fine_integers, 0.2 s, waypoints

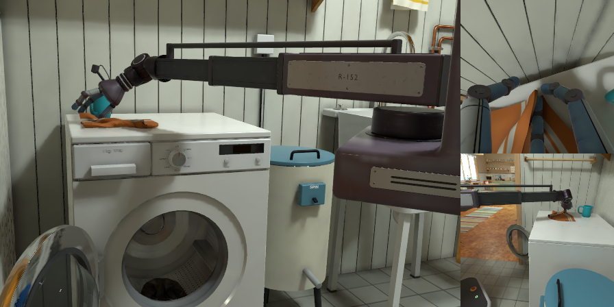R 1044 -194 888, 66 46 -59, 13 -84 -52, 32, tips 0 -41 147, 13 8 146, -13 8 147. Camera -2 979 1052, 40 -90 -19, -91 -41 3
104377,-19393,88795,-23951,1041,-9615,3183,0,-4090,14674,1319,755,14640,-1342,804,14667

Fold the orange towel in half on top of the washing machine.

104381,-19392,89034,-23875,913,-9710,3167,0,-4090,14677,1332,760,14637,-1380,816,14684
